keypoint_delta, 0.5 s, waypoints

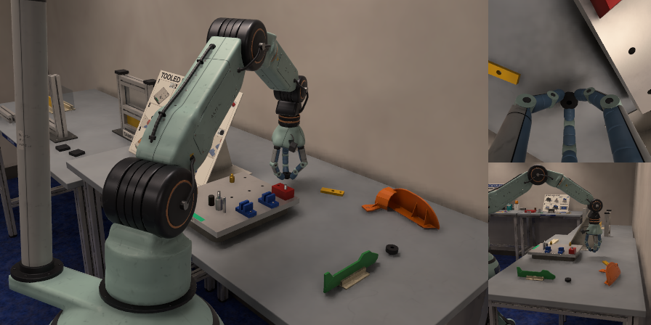R 128 563 1286, 0 100 0, -89 0 45, 20, tips 0 -18 146, 15 8 146, -17 9 147. Base. Camera 612, 0 38 92, 100 -1 0

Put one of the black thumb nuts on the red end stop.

R489449418494499530515500487t500519489i475487484m526485482
